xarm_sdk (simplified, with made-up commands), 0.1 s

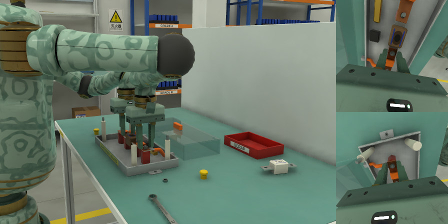R 407 -120 69, 0 0 -100, -100 0 0, 26. L 408 37 68, 0 0 -100, -100 -1 0, 26. Base. Camera 23 -1006 392, 45 86 -22, 89 -46 0
right.set_servo_cartesian([406.7, -119.9, 68.8, 180.0, -0.1, -89.7])
right.set_gripper_position(201)
left.set_servo_cartesian([407.8, 37.2, 68.4, 179.9, 0.0, -89.5])
left.set_gripper_position(201)
base.move(0.0, 0.0, 0.0)

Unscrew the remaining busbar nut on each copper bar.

right.set_servo_cartesian([406.3, -119.9, 65.6, 179.9, -0.1, -90.5])
right.set_gripper_position(1)
left.set_servo_cartesian([407.0, 36.5, 66.0, 180.0, -0.1, -90.2])
left.set_gripper_position(1)
